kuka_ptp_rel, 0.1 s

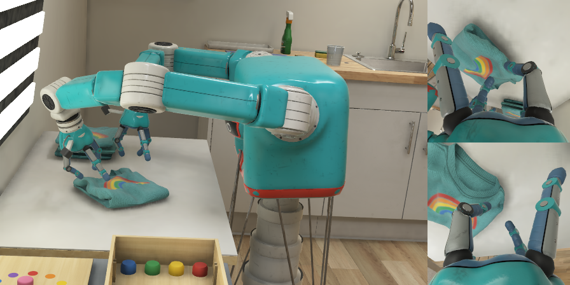R joints 88 42 -74 110 85 -85 -125, 422 -85 821, 7 4 -100, -85 -52 -8, 39, tips 0 -26 123, 90 0 114, 0 26 123, -97 0 108. L joints 100 36 -96 68 -50 76 83, 515 91 821, -28 -24 -93, 70 61 -37, 29, tips 0 21 123, 93 0 111, 0 -21 123, -93 0 111. Torso joints 313. Base. Camera 296 1572 1343, -6 -96 -28, -100 4 8

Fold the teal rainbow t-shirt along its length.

R: PTP_REL {A1 -0.01, A2 1.41, A3 0.67, A4 1.68, A5 0.34, A6 0.10, A7 -1.13}
R: GRIP(46.0)
R: SET_thumb({thumb_x 0.0, thumb_y -1.6, thumb_z 0.0})
L: GRIP(28.8)
